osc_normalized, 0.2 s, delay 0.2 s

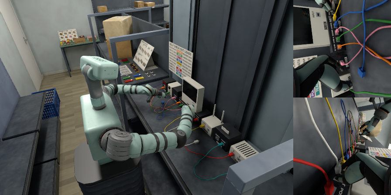R 617 92 47, 67 1 -74, -7 100 -5, 3, tips 13 29 104, 13 50 105, 6 38 53. L 523 389 70, 36 61 -71, -86 51 0, 21, tips 13 -16 104, 13 -62 105, 6 -37 62. Base. Camera -13 -774 882, 27 80 -53, 93 -36 -7

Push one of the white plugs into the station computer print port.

[0.021, -0.001, 0.001, 0.000, 0.000, 0.000, 1.00, 0.000, 0.000, 0.000, 0.000, 0.000, 0.000, 0.000, 0.000, 0.000, 0.000, 0.000, 0.000, 0.000, 0.000, 0.000, 0.50, 0.000, 0.000, 0.000, 0.000, 0.000, 0.000, 0.000, 0.000, 0.000, 0.000, 0.000, 0.000]
